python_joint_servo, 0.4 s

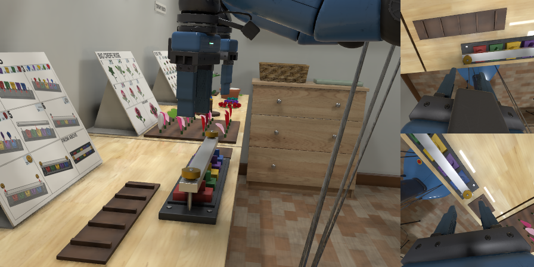R joints 13 -10 118 0 -107 104, 359 -278 916, 0 0 -100, 89 -45 0, 52. L joints -22 -8 115 0 -108 5, 360 101 916, 0 0 -100, -29 -96 0, 52. Torso joints 779. Camera 264 846 1016, 11 -98 -19, -99 -12 5
right.servo_j([0.222, -0.179, 2.052, 0.002, -1.872, 1.820])
right.gripper.move(0.052)
left.servo_j([-0.388, -0.132, 2.007, 0.001, -1.878, 0.093])
left.gripper.move(0.052)
torso.move(0.779)

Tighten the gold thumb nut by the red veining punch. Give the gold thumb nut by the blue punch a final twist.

finish()
